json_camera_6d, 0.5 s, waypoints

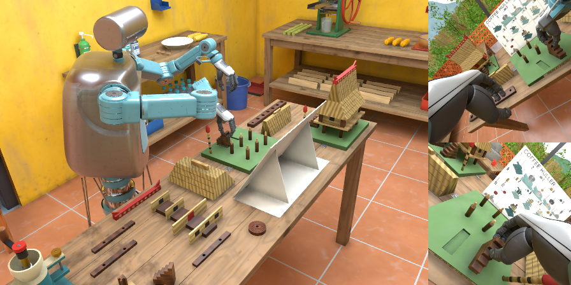R 51 -39 1666, 5 87 50, 79 27 -55, 19, tips 15 29 124, 24 63 125, 7 63 126. L 62 -260 1861, 5 86 50, -87 -21 45, 27, tips 16 -26 124, 24 -68 126, 6 -68 125. Base. Camera 1641, -5 -87 -50
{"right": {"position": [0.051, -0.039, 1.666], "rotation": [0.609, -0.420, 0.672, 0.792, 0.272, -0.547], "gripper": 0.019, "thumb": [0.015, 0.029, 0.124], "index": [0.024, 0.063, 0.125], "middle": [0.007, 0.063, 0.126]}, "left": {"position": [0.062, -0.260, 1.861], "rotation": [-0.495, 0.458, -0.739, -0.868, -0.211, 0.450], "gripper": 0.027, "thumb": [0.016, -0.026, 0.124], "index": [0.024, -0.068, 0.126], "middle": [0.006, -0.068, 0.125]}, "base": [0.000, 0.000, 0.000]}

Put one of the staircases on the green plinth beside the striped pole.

{"right": {"position": [0.053, -0.035, 1.667], "rotation": [0.601, -0.394, 0.696, 0.799, 0.268, -0.538], "gripper": 0.004, "thumb": [0.016, 0.048, 0.118], "index": [0.023, 0.056, 0.122], "middle": [0.006, 0.052, 0.122]}, "left": {"position": [0.062, -0.260, 1.861], "rotation": [-0.495, 0.458, -0.739, -0.868, -0.211, 0.450], "gripper": 0.027, "thumb": [0.016, -0.026, 0.124], "index": [0.024, -0.068, 0.126], "middle": [0.006, -0.067, 0.125]}, "base": [0.000, 0.000, 0.000]}
